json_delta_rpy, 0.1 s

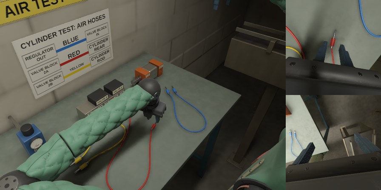R 739 -623 375, 0 1 -100, 0 -100 -1, 110. L 576 31 70, 10 -24 -97, -92 -38 0, 33. Camera 102 510 783, 57 -50 -65, -66 -75 0

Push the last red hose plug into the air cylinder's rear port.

{"left": {"position": {"x": -0.4, "y": 0.2, "z": -4.1}}}
